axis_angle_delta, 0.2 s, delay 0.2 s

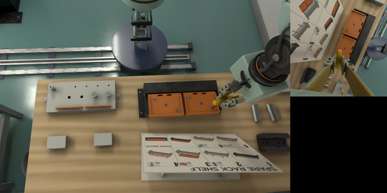R 776 244 195, 0 0 -100, -98 -22 0, 17. Base. Camera 977 -108 871, -32 8 -94, 7 100 6

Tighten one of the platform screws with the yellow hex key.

position: 0.0 0.0 0.0; rotation: 0.00 0.01 -1.00 38.0; gripper: 0.0
